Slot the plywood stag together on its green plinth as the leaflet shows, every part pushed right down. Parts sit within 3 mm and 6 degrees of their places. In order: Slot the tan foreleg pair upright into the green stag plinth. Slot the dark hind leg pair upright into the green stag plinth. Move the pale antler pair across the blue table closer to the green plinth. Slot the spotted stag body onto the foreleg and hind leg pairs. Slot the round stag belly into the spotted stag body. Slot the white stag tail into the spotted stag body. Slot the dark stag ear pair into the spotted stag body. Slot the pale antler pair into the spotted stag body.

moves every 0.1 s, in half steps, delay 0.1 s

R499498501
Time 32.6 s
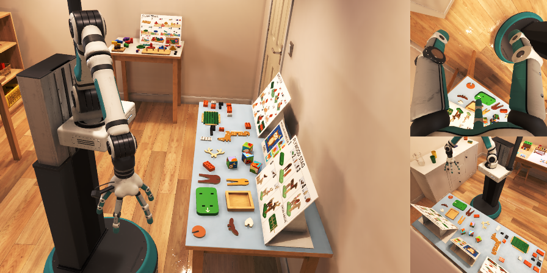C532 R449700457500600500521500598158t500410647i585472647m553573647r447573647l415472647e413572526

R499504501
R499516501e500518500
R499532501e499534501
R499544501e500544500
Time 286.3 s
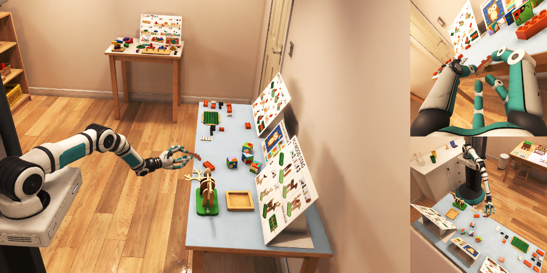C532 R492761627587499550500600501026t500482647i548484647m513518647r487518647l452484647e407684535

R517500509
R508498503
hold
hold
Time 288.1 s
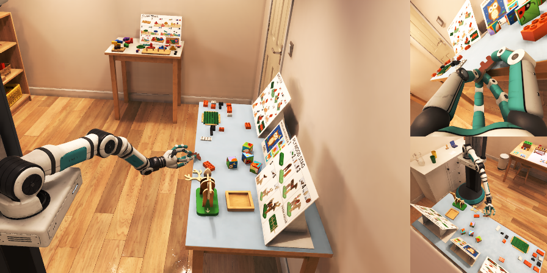C532 R495762628587500550500600500007t500493646i548484647m507512650r493512650l452484647e407687534

R496476499
R496452499
R499432499494496503500
R501426499487492507500
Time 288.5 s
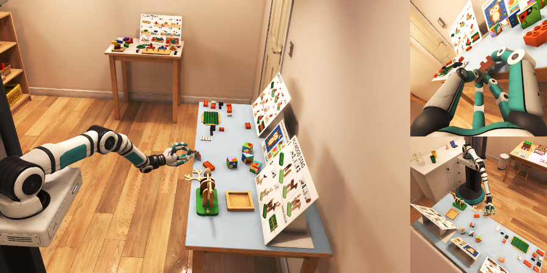C532 R494757628587499550500600501007t500493646i548484647m507512650r493512650l452484647e408682535

R511424497479484512500
R519430493470478515500
R517434481464476515500
R510438468462476515500
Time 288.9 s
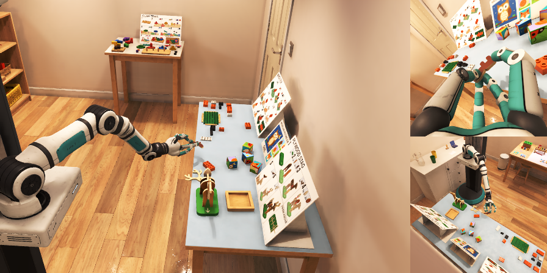C532 R496742628580514558493599485007t500493646i548484647m507512650r493512650l452484647e411657532

R502444453462476515500
R497450439460478516500
R493456426459478515500
R490460418457478513500
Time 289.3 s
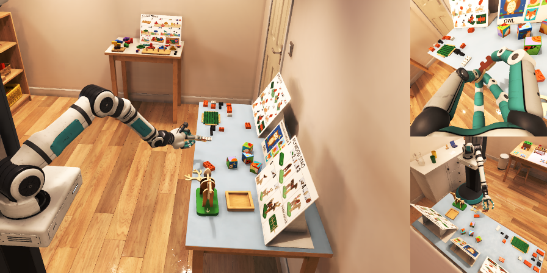C532 R497730617564544563488587452007t500493646i548484647m507512650r493512650l452484647e413627517

R493466409456480512500
R496468407457480511500
R500472402459480512500
R505472398457484511500
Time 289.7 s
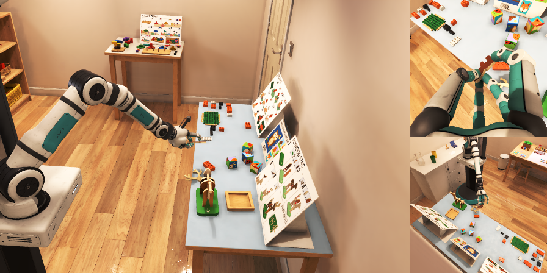C532 R495724600552565556491569428007t500493646i548484647m507512650r493512650l452484647e412615507

R512472394459486509500
R518472391457488508500
R522470393457490508500
R529466394459492506500
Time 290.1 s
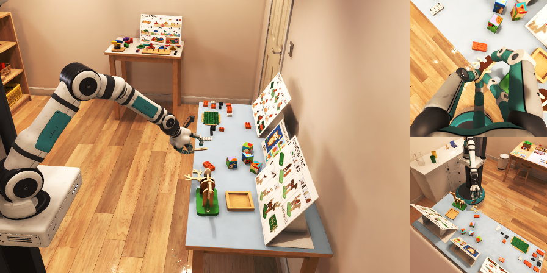C532 R497719573541585535498539408007t500493646i548484647m507512650r493512650l452484647e410605495

R532466394460494508500
R530466396462496506500
R530464396462498506500
R527462396463500505500
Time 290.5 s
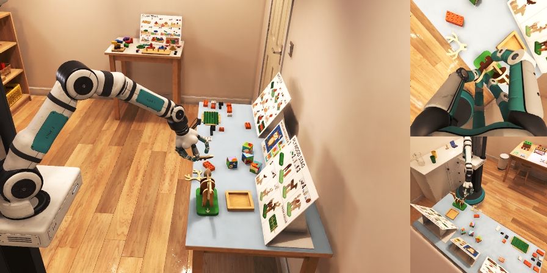C532 R504712549535593510501511401007t500493646i548484647m507512650r493512650l452484647e411602489

R524466404466500505500
R520472414469502505500
R515480427474504502500
R511490442480504502500
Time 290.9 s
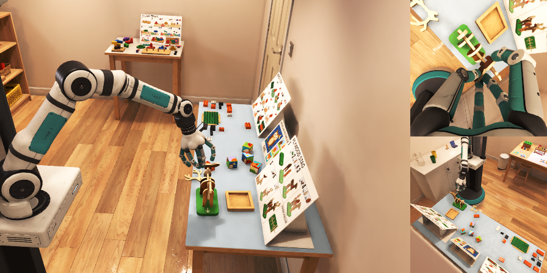C532 R508705530532594490501489401007t500493646i548484647m507512650r493512650l452484647e412602486

R506500461486502503500
R503508477
R500508492497500500500
hold
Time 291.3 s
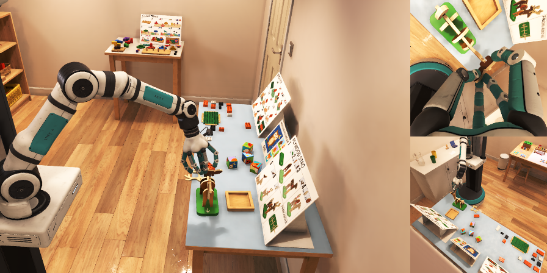C532 R510705521530593480499479402007t500493646i548484647m507512650r493512650l452484647e413602485

hold
hold
hold
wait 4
R496502501496506496500
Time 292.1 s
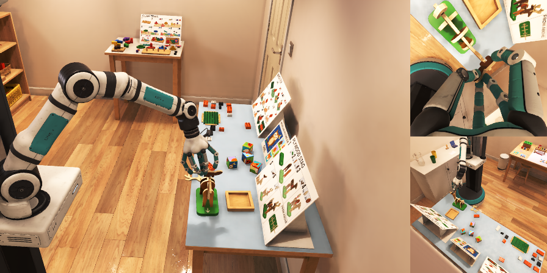C532 R510706521530593479499478402007t500493646i548484647m507512650r493512650l452484647e414603486

R494506506493510493500
R496510504496508496500
R497514500
R497516497
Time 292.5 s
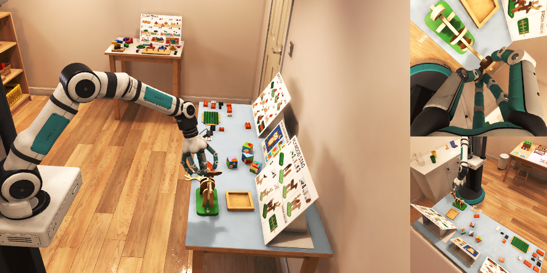C532 R510707522532591475494475403007t500493646i548484647m507512650r493512650l452484647e414604488

R497514497
R497514497
R497514497
R499514499
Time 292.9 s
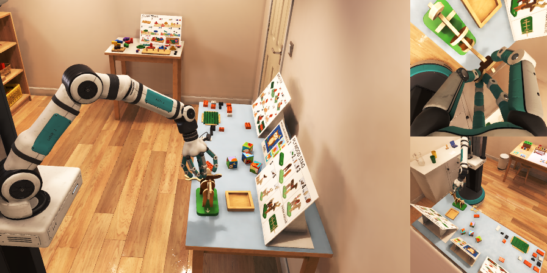C532 R510711522531591474493475403007t500493646i548484647m507512650r493512650l452484647e415605488

R499514499
R499508499
R499502499
hold
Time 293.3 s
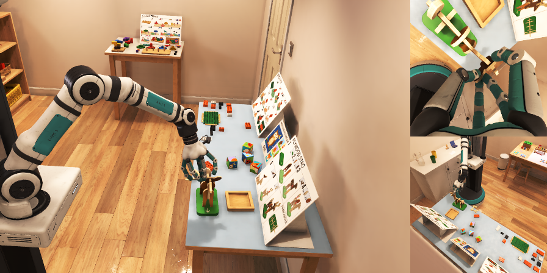C532 R510714522531591474493475403007t500493646i548484647m507512650r493512650l452484647e416606489

R499500499
hold
hold
hold
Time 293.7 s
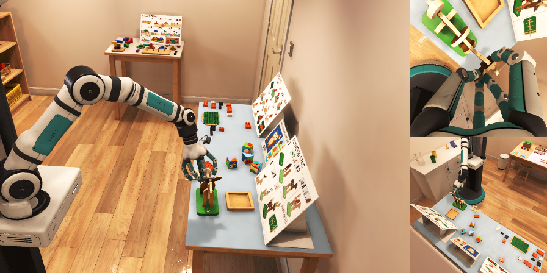C532 R510715522531591474494475403007t500494646i548484647m507512650r493512650l452484647e416606489

Rt500490500m504505501r496505501
Rr495505501
Rt500489501m505505501
Rt500490501m505505500r495505500
Rt500496501m505505500r495505500
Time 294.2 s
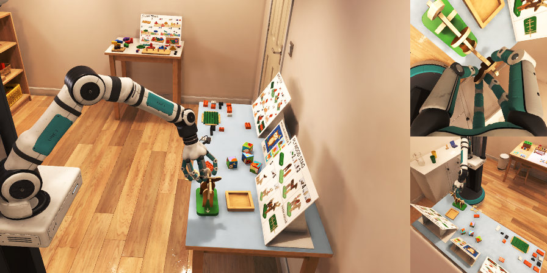C532 R510715522531591474494475403020t500484646i548484647m511516651r490516651l452484647e416606489

Rt500500501m504505500r496505500
Rm504506500r496505500
Rm504506500r496505500
Rm504506499r496505499
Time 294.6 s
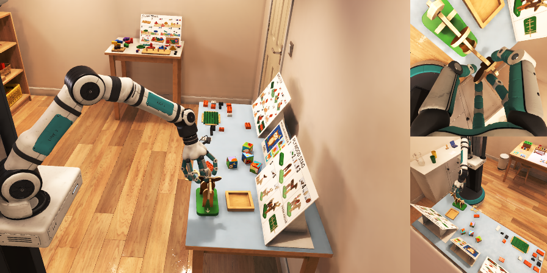C532 R510715522531591474494475403032t500481647i548484647m515521651r485521651l452484647e416606489

Rm502503499
Rm501500498r499501498
Rm499498498r501499498
R497492497m498498497r502498497
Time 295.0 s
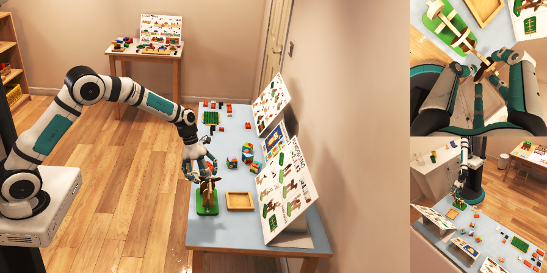C532 R510715522531591474494475403038t500481647i548484647m518525649r482525649l452484647e416606489

R499468499m498498498
R497440497499498499500m499499499
R492428489489482500500
R488428479477466502500
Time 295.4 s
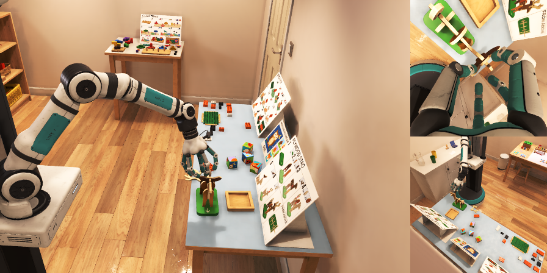C532 R510704521533590473499472404034t500481647i548484647m517523647r483523646l452484647e412602487

R485436473467456504500
R485444470463450505500
R485448467460450505500
R485450467460452505500
